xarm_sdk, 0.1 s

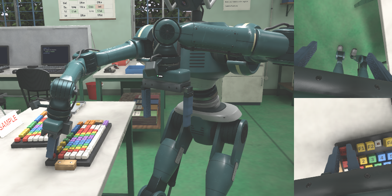R 613 -174 839, 15 -21 -97, -82 -57 -1, 16. L 509 193 998, 0 0 -100, 0 -100 0, 110. Base. Camera 1074 595 1224, -75 -61 -25, -63 78 -2
right.set_servo_cartesian([612.6, -173.5, 838.6, -179.6, -15.0, -55.0])
right.set_gripper_position(123)
left.set_servo_cartesian([508.9, 193.2, 998.4, 180.0, 0.0, 0.1])
left.set_gripper_position(850)
base.move(0.0, 0.0, 0.0)

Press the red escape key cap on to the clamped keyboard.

right.set_servo_cartesian([612.6, -173.6, 839.6, -179.6, -14.9, -55.0])
right.set_gripper_position(87)
left.set_servo_cartesian([509.3, 193.1, 998.3, 180.0, 0.0, 0.1])
